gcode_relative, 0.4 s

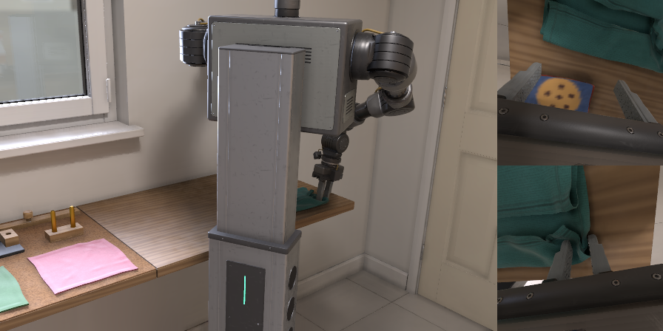R 473 -25 16, -10 11 -99, 87 -46 -14, 25. L 483 141 130, -7 -12 -99, -88 47 0, 107. Base. Camera -1266 -445 697, 88 36 -31, 39 -92 3

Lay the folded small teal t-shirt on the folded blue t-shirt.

T1 G91 G1 X-0.8 Y0.8 Z0.0 A1.2 B2.4 C0.0 S19.2
